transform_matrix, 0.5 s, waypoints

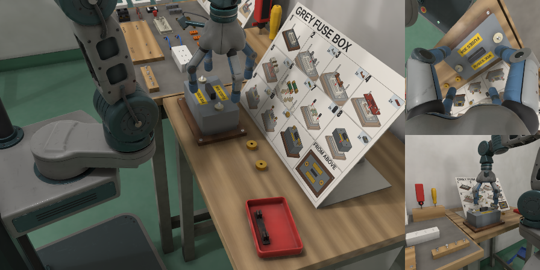R 450 -75 133, 0 0 -100, 100 -9 0, 126, tips 0 -71 157, 73 0 157, 0 74 157, -74 0 157. Base. Camera 29 -737 633, 37 66 -65, 87 -49 0
matrix: 0.090 0.996 0.000 0.450 0.996 -0.090 0.002 -0.075 0.002 0.000 -1.000 0.133; gripper: 0.126; thumb: 0.000 -0.071 0.157; index: 0.073 0.000 0.157; middle: 0.000 0.074 0.157; ring: -0.074 0.000 0.157
base: 0.000 0.000 0.000

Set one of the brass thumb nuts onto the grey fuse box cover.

matrix: -0.186 0.983 0.003 0.470 0.983 0.186 0.003 -0.164 0.002 0.003 -1.000 0.125; gripper: 0.084; thumb: 0.000 -0.047 0.157; index: 0.051 0.000 0.157; middle: 0.000 0.052 0.157; ring: -0.052 0.000 0.158
